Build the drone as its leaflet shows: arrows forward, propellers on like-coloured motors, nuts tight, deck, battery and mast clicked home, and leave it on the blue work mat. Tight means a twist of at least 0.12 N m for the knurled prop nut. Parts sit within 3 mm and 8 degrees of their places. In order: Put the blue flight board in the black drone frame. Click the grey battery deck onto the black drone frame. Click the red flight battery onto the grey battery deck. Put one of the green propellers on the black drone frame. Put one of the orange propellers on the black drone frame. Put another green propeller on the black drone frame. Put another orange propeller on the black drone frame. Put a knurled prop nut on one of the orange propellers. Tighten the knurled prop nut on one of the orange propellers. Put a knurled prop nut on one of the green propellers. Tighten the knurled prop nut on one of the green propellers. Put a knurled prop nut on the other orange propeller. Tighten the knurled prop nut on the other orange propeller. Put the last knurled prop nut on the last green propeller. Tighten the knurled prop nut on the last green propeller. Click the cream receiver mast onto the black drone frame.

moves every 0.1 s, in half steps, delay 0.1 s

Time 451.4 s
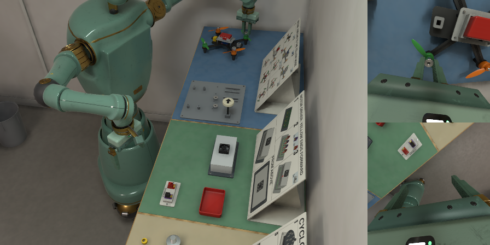C543 R441732462500600501441501420110e377686494 L573767716497600500415497552021e501700727

hold
L500500500500502500515
L500500500500502500510
hold
hold
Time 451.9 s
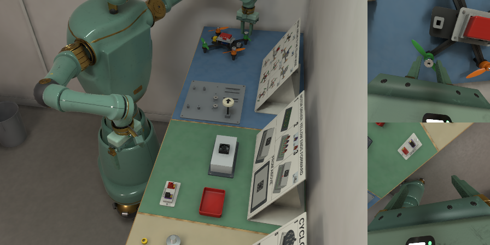C543 R441732462500600501441501420110e377686494 L573768716497600500415497553031e502700727

hold
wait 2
L497490501
L497478501
L500468500
